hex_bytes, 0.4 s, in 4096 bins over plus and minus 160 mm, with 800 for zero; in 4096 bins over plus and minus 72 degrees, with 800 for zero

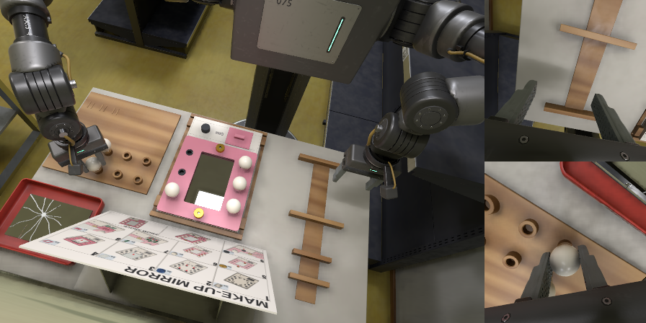R -325 720 358, 0 100 1, -85 0 -53, 35. L 343 635 302, 0 100 0, -97 0 23, 74. Base. Camera 767, 9 88 47, 100 -10 0

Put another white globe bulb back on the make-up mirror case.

8887205A8800800800BCD800800800800800800530800800800
